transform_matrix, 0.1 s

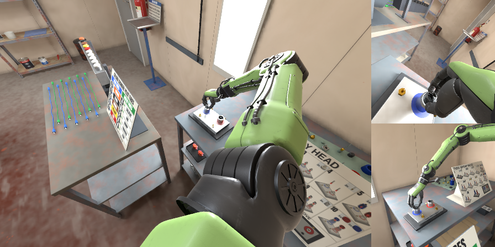R 386 -653 923, 4 -1 -100, 96 -27 5, 20, tips 15 30 124, 23 66 125, 6 64 125, -11 42 56. Base. Head -52 50. Camera 97 -62 1523, 39 -51 -77, -79 -61 0
matrix: 0.269 0.962 0.044 0.386 0.963 -0.269 -0.011 -0.653 0.001 0.046 -0.999 0.923; gripper: 0.020; thumb: 0.015 0.030 0.124; index: 0.023 0.066 0.125; middle: 0.006 0.064 0.125; ring: -0.011 0.042 0.056
base: 0.000 0.000 0.000
head: -0.909 0.873

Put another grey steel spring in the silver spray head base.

matrix: 0.270 0.962 0.043 0.385 0.963 -0.269 -0.012 -0.653 0.000 0.045 -0.999 0.923; gripper: 0.005; thumb: 0.016 0.035 0.123; index: 0.023 0.063 0.125; middle: 0.006 0.061 0.124
